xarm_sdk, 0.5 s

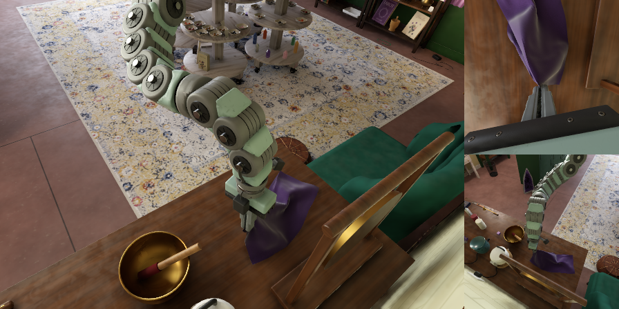R 598 -36 109, 8 -1 -100, 96 26 7, 4. Base. Camera 854 -315 775, -52 43 -74, 59 80 5
arm.set_servo_cartesian([597.6, -35.6, 108.9, 175.9, 1.6, 105.0])
arm.set_gripper_position(28)
base.move(0.0, 0.0, 0.0)

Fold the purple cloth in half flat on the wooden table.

arm.set_servo_cartesian([539.9, -71.5, 87.1, 166.7, 1.7, 94.6])
arm.set_gripper_position(38)
